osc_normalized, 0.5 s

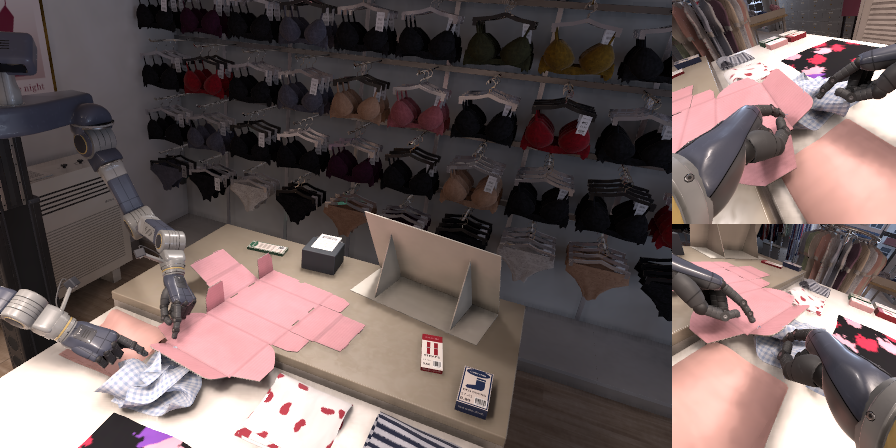R 616 -193 16, 4 43 -90, 97 22 14, 0, tips 33 78 94, 29 110 122, 5 40 64, -10 37 59, -22 37 55. L 622 -50 15, -4 -45 -89, -97 22 -7, 0, tips 33 -78 95, 29 -110 121, 5 -40 64, -10 -37 59, -22 -37 55. Base. Camera 1460 -783 820, -40 82 -41, 88 46 7

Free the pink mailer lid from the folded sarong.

[0.000, 0.106, -0.084, 0.042, 0.014, 0.003, 1.00, 0.000, 0.000, 0.000, 0.000, 0.000, 0.000, 0.000, 0.000, 0.000, 0.000, 0.000, 0.000, 0.000, 0.000, 0.000, -0.003, -0.011, -0.087, 0.000, 0.000, 0.000, 1.00, 0.000, 0.000, 0.000, 0.000, 0.000, 0.000, 0.000, 0.000, 0.000, 0.000, 0.000, 0.000, 0.000, 0.000, 0.000, 0.000, 0.000, 0.000]
